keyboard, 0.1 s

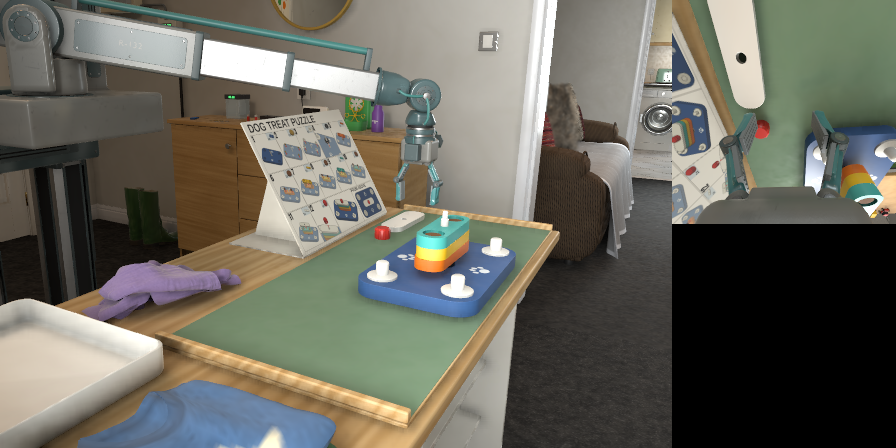R 188 297 1289, 0 100 0, 86 0 -51, 70. Camera 389, 0 27 96, 100 -1 0

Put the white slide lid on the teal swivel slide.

> a2 f7 w19
